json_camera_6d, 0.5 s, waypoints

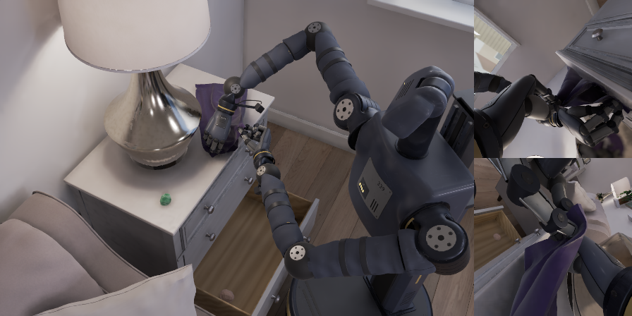R -74 -30 1692, -30 61 73, -21 71 -68, 0, tips 16 51 123, 25 48 125, 6 46 125, -10 41 57, -21 40 52. L 19 -89 1627, -72 -56 41, -67 42 -61, 0, tips 13 -40 125, 24 -48 125, 6 -50 127, -10 -43 56, -22 -42 51. Camera 2007, 1 -66 -75
{"right": {"position": [-0.074, -0.030, 1.692], "rotation": [0.931, 0.356, 0.085, -0.208, 0.705, -0.678], "gripper": 0.000, "thumb": [0.016, 0.051, 0.123], "index": [0.025, 0.048, 0.125], "middle": [0.006, 0.046, 0.125], "ring": [-0.010, 0.041, 0.057], "little": [-0.021, 0.040, 0.052]}, "left": {"position": [0.019, -0.089, 1.627], "rotation": [-0.169, 0.717, 0.676, -0.670, 0.419, -0.612], "gripper": 0.000, "thumb": [0.013, -0.040, 0.125], "index": [0.024, -0.048, 0.125], "middle": [0.006, -0.050, 0.127], "ring": [-0.010, -0.043, 0.056], "little": [-0.022, -0.042, 0.051]}}

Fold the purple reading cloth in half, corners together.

{"right": {"position": [-0.062, -0.057, 1.683], "rotation": [0.931, 0.356, 0.086, -0.208, 0.706, -0.677], "gripper": 0.000, "thumb": [0.018, 0.073, 0.112], "index": [0.020, 0.039, 0.121], "middle": [0.005, 0.034, 0.118], "ring": [-0.010, 0.041, 0.057], "little": [-0.021, 0.041, 0.051]}, "left": {"position": [0.018, -0.089, 1.628], "rotation": [-0.176, 0.715, 0.677, -0.670, 0.417, -0.614], "gripper": 0.000, "thumb": [0.020, -0.074, 0.106], "index": [0.018, -0.031, 0.117], "middle": [0.004, -0.030, 0.115], "ring": [-0.010, -0.044, 0.056], "little": [-0.021, -0.042, 0.051]}}
